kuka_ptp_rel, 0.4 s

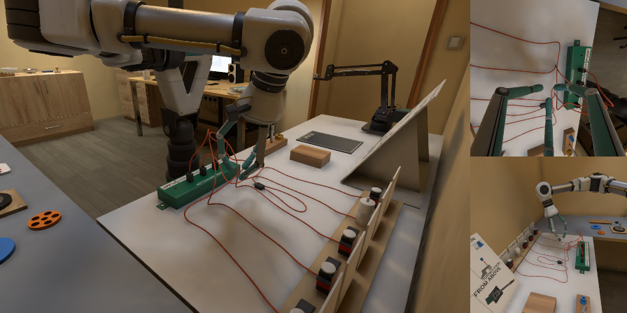R joints 110 51 -107 84 -67 99 63, 510 -246 106, -34 8 -94, -80 49 34, 27, tips 0 -20 199, 17 10 200, -17 10 200. Torso joints 254. Camera 822 -641 358, -58 71 -40, 77 64 1

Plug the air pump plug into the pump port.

PTP_REL {A1 -3.94, A2 -12.13, A3 -2.22, A4 -12.02, A5 4.14, A6 2.83, A7 12.69}
GRIP(26.6)
